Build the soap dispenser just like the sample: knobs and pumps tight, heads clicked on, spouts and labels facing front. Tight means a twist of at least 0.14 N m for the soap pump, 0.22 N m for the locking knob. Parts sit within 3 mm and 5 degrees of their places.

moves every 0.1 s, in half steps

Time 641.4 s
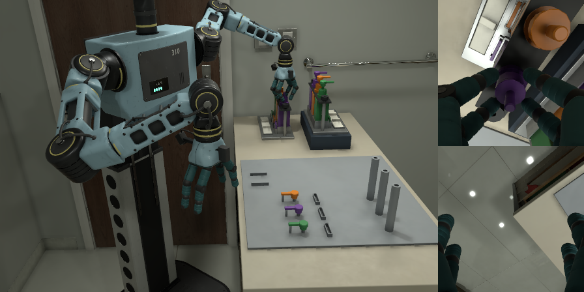C525 R491620441500600500563500578112t519434631i519566631m481566631r481434631e420594440 L564639658500600500586500551023t519520631i519480631m481480631r481520631e495553661

L498498499500402500500
L496498499500390500500
L498498499500378500500
L497498501500372500500
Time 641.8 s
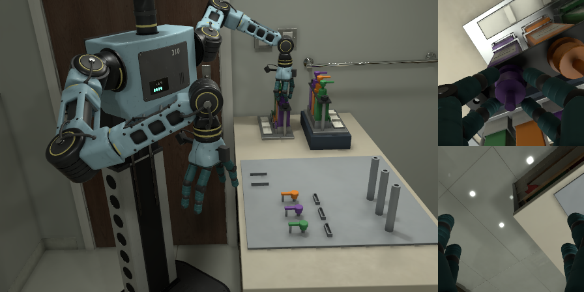C525 R491620441500600500563500578112t519434631i519566631m481566631r481434631e420594440 L564639658500600500540500592023t519520631i519481631m481480631r481520631e495551661

L497498501500368500500e505490498
L496498500500368500500e505492498
L496498499500368500500
L498498499500368500500
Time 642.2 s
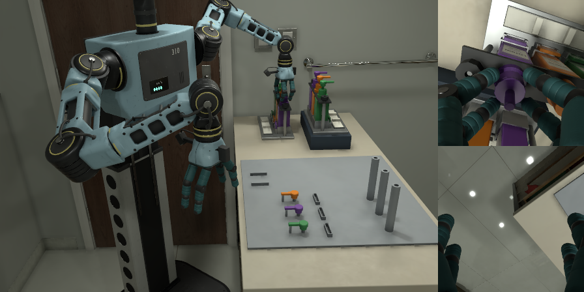C525 R491620441500600500563500578112t519434631i519566631m481566631r481434631e420593440 L565639658500600500465500594023t519520631i519481631m481480631r481520631e496549660

L498498499500366500500
L498498499500366500500
L498498499500366500500
L497498501500368500500
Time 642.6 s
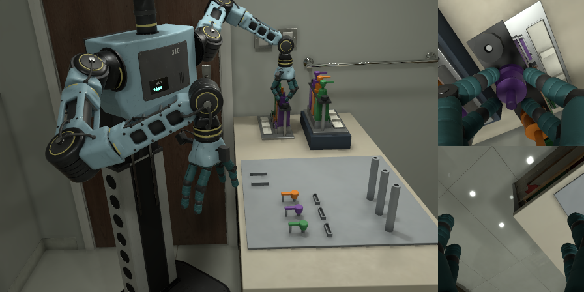C525 R491620441500600500563500578112t519434631i519566631m481566631r481434631e420593440 L565639658500600500414500550023t519520631i519481631m481480631r481520631e498546659

L497500501500368500500
L497498501500368500500
L498498499501368498500
L498498499501368498500
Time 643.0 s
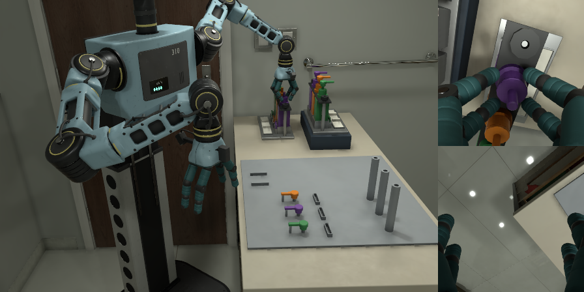C525 R491620441500600500563500578112t519434631i519566631m481566631r481434631e420593440 L565639658500600500406500466023t519520631i519481631m481480631r481520631e500543657

L496498499500368500500
L496498500500366500500
L497498501500366500500
L497498501501368498500
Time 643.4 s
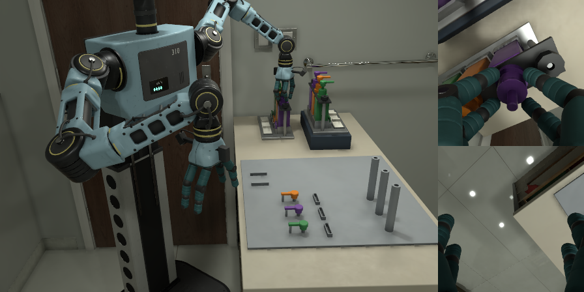C525 R491620441500600500563500578112t519434631i519566631m481566631r481434631e420593440 L565639658500600500457500410023t519520631i519481631m481480631r481520631e503539655

L498498499501368498500
L496498499500368500500
L496498499500370500500
L496498500500382500500
